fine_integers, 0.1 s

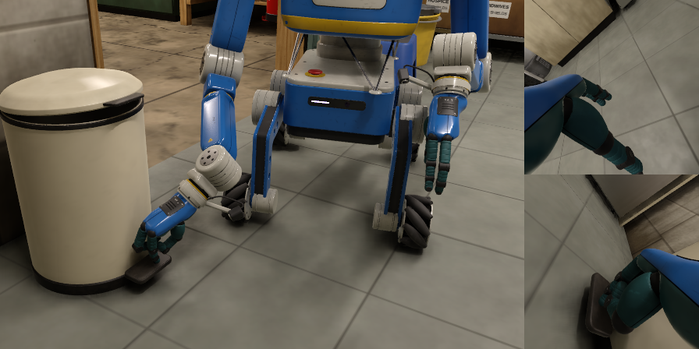R 531 -304 56, 10 -32 -94, 82 -51 26, 0, tips 21 44 81, 20 37 119, 6 44 74. L 395 196 254, 0 0 -100, -100 0 0, 96, tips 15 12 123, 21 -106 124, 4 -106 125. Base. Camera 1262 72 639, -88 -19 -44, -23 97 3
53050,-30361,5595,24730,13250,-916,0,2117,4398,8055,1956,3693,11926,587,4392,7416,39462,19620,25414,22212,-22214,-6,9600,1514,1197,12310,2122,-10565,12424,409,-10619,12530,0,0,0

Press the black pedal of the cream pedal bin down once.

52837,-30293,5605,24754,13267,-967,0,2114,4379,8077,1947,3531,11837,585,4392,7405,39468,19617,25408,22215,-22217,-14,9600,1513,1197,12310,2123,-10565,12424,409,-10619,12530,14,-6,1
